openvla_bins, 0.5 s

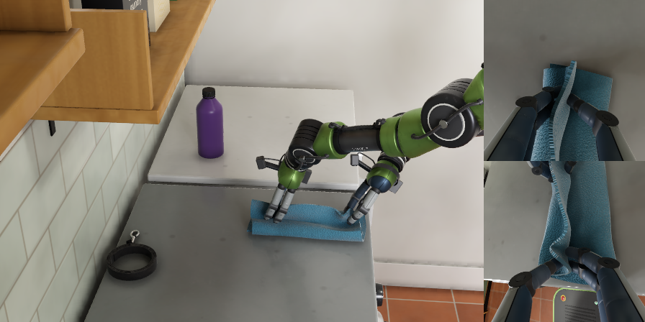R 250 130 1671, -56 81 18, 5 -18 98, 0, tips 0 -6 143, 12 10 146, -12 10 146. L 72 121 1689, -34 85 41, 8 -40 91, 0, tips 0 9 146, 12 -6 148, -12 -7 148. Camera 970, -1 -87 -49

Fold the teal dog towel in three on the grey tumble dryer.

129 122 132 141 136 129 77 128 104 132 128 148 131 128 147 131 130 122 133 133 131 128 78 128 157 133 128 100 131 128 101 132
